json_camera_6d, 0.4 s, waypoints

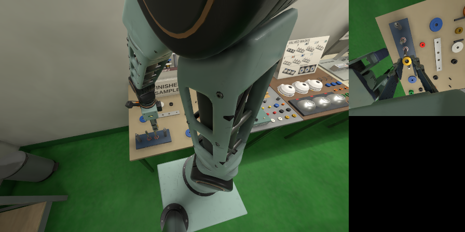R -104 48 616, 1 56 83, -23 -80 55, 27. Base. Camera 704, 0 -56 -83
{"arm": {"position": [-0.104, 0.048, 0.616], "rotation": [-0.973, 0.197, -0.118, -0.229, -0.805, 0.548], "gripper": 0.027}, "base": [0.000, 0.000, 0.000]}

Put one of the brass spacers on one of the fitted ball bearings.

{"arm": {"position": [-0.112, 0.057, 0.620], "rotation": [-0.974, 0.193, -0.123, -0.228, -0.804, 0.549], "gripper": 0.018}, "base": [0.000, 0.000, 0.000]}
